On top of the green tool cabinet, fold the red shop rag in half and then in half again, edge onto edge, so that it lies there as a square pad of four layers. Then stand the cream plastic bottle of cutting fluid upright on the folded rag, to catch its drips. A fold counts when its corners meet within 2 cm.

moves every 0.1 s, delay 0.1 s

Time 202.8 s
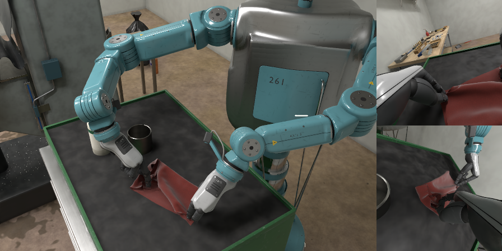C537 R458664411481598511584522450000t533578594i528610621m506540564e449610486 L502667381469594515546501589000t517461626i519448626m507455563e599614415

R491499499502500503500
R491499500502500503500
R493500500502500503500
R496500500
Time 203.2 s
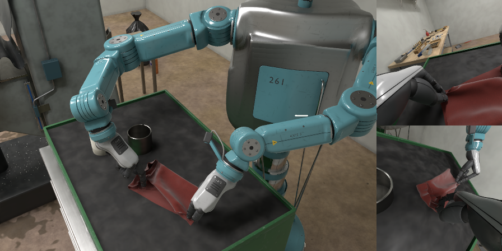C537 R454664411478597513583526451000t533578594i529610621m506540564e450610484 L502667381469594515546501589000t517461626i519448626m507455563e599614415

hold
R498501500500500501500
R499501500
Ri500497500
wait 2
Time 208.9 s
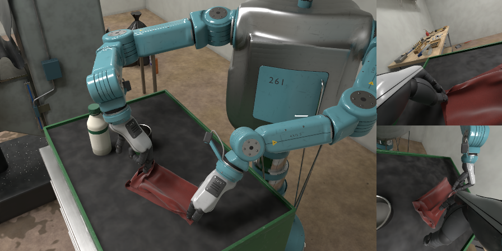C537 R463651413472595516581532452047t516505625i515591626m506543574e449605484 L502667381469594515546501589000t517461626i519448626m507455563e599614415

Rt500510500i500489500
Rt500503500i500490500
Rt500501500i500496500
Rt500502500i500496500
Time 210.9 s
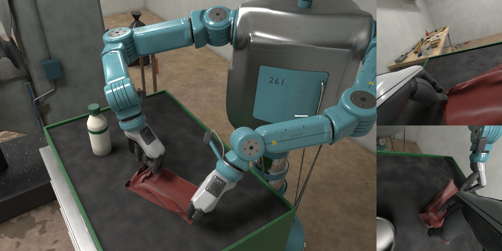C537 R471662419477596516579528445025t515519625i515574625m506544574e448607491 L502667381469594515546501589000t517461626i519448626m507455563e599614415

R500507501
R496504502
R492502502
R490501502
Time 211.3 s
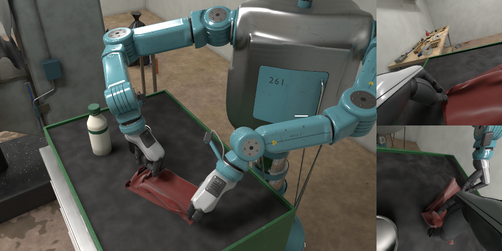C537 R470664419478596516579528445025t515519625i515574625m506544574e448608492 L502667381469594515546501589000t517461626i519448626m507455563e599614415

R490501502
R489500503
R489500502
R491500502
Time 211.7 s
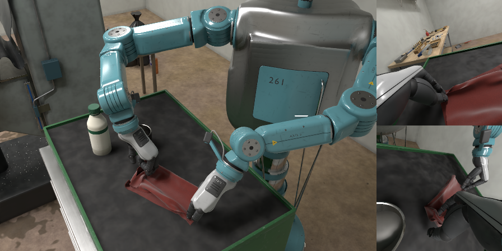C537 R466665421478596516579527445025t515519625i515574625m506544574e447607493 L502667381469594515546501589000t517461626i519448626m507455563e599614415

R493500501
R496500501
hold
hold
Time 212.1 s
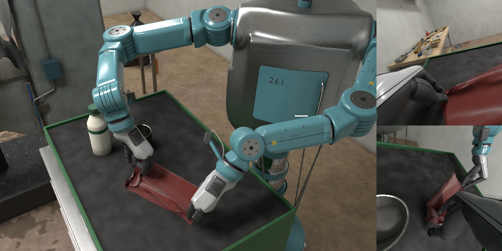C537 R464665421478596516579528445025t515519625i515574625m506544574e447607494 L502667381469594515546501589000t517461626i519448626m507455563e599614415

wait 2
R502499499
R504499499
R505499500
R506500500499500500500
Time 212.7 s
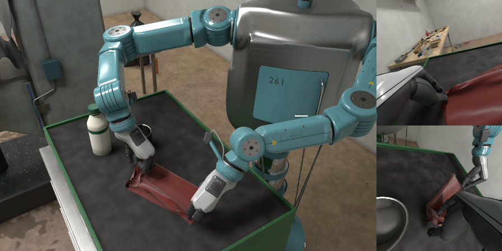C537 R465664421478596516579528445025t515519625i515574625m506544574e447607494 L502667381469594515546501589000t517461626i519448626m507455563e599614415

R505502501
R504503501
hold
hold
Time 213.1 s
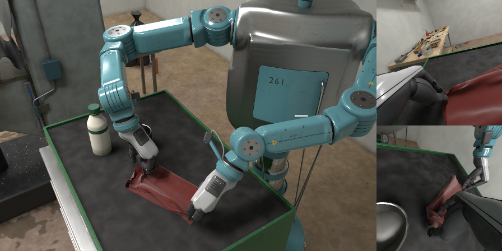C537 R467665421477596515579527445025t515519625i515574625m506544574e447607495 L502667381469594515546501589000t517461626i519448626m507455563e599614415

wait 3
R498502501497500495500
R495503503493500489500
R492503504492500487500
R493502504492500489500
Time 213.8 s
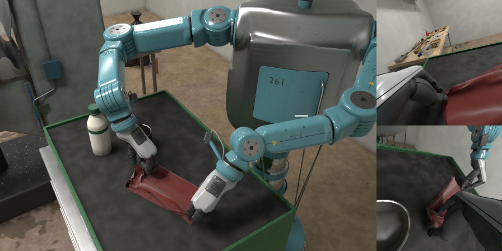C537 R466666422485598511581518444025t515519625i515574625m506544574e447606498 L502667381469594515546501589000t517461626i519448626m507455563e599614415

R495502502495500494500
R497501501
R498500500500500499500
hold
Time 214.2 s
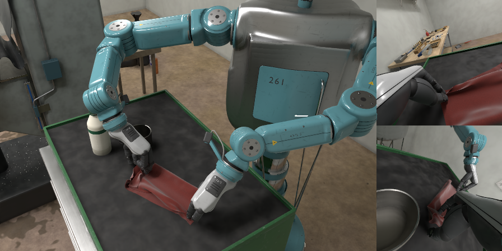C537 R464666423495600503582506443025t515519625i515575625m506544574e447605502 L502667381469594515546501589000t517461626i519448626m507455563e599614415

hold
hold
R502501499t500504500i500498500
R503501499t500506500i500496500
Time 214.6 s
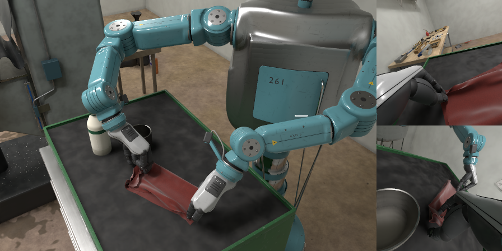C537 R464666423496600503582505443025t515519625i515575625m506544574e447605502 L502667381469594515546501589000t517461626i519448626m507455563e599614415

R503501498
R502500498t500505500i500496500
R502500498t500505500i500496500
R502500498499500500500
